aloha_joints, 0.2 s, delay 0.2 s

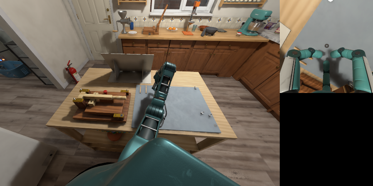R joints 78 56 70 20 -91 155, 241 -574 75, 0 0 -100, -69 72 0, 24, tips 0 -20 137, 18 10 137, -17 10 137. Torso joints 567. Base. Head -56 48. Camera 74 -65 600, 37 -55 -74, -83 -56 0
[1.360, 0.978, 1.226, 0.347, -1.580, 2.703, 0.16, 0.000, -0.020, 0.137, 0.018, 0.010, 0.137, -0.017, 0.010, 0.137, 0.567, 0.000, 0.000, 0.000, -0.979, 0.839]

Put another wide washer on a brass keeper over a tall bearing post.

[1.366, 0.900, 1.151, 0.376, -1.458, 2.609, 0.16, 0.000, -0.020, 0.137, 0.018, 0.010, 0.137, -0.018, 0.011, 0.137, 0.567, 0.000, 0.000, 0.000, -0.978, 0.839]
